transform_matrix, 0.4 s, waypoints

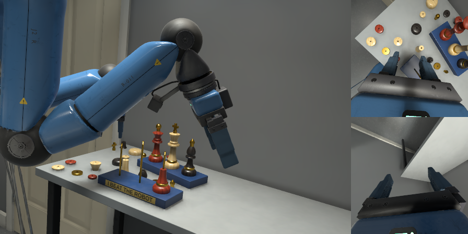R 375 -358 281, 41 -20 -89, 49 87 3, 94. L 420 226 163, 25 40 -88, 85 -53 0, 55. Base. Camera -95 -835 467, 58 79 -19, 81 -57 10
right matrix: -0.768 0.489 0.413 0.375 0.448 0.871 -0.200 -0.358 -0.458 0.032 -0.889 0.281; gripper: 0.094
left matrix: 0.465 0.850 0.248 0.420 0.751 -0.527 0.397 0.226 0.469 0.002 -0.883 0.163; gripper: 0.055
base: 0.000 0.000 0.000

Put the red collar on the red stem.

right matrix: -0.768 0.490 0.413 0.375 0.448 0.871 -0.200 -0.358 -0.458 0.031 -0.889 0.281
left matrix: 0.186 0.977 0.100 0.375 0.864 -0.212 0.457 0.349 0.468 0.002 -0.884 0.097
base: 0.000 0.000 -0.001
